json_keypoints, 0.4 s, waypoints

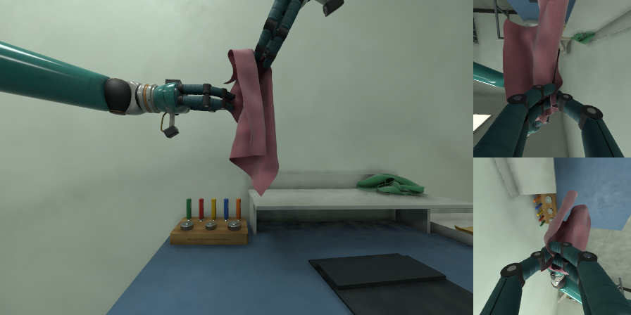R 506 -52 1302, 37 42 -83, -92 7 -38, 0, tips 0 -8 146, 12 3 147, -12 6 147. L 541 21 1227, 1 -100 -4, 100 1 0, 0, tips 0 7 146, 12 -3 147, -12 -2 148. Base. Head 0 0. Camera 198 0 1107, 100 0 0, 0 -100 0
{"right": {"points": [461.7, -102.8, 1400.8, 515.6, -53.1, 1305.3, 497.2, -51.6, 1297.8], "thumb": [0.0, -8.3, 146.3], "index": [11.5, 3.3, 147.5], "middle": [-11.5, 5.6, 147.0]}, "left": {"points": [540.5, 141.4, 1232.1, 551.2, 21.5, 1226.9, 531.2, 21.4, 1226.8], "thumb": [0.0, 7.4, 146.4], "index": [11.5, -2.8, 147.4], "middle": [-11.5, -2.3, 147.5]}, "base": [0.0, 0.0, 0.000], "head": [0.000, 0.001]}

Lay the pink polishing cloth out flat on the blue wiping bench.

{"right": {"points": [470.3, -126.4, 1380.3, 520.4, -58.7, 1294.2, 501.6, -55.7, 1288.0], "thumb": [0.0, 6.7, 138.7], "index": [11.5, -8.9, 141.7], "middle": [-11.5, -5.2, 142.1]}, "left": {"points": [529.6, 149.0, 1283.3, 548.4, 34.9, 1249.7, 528.4, 33.5, 1249.2], "thumb": [0.0, -10.6, 137.0], "index": [11.5, 11.8, 140.1], "middle": [-11.5, 11.7, 140.5]}}
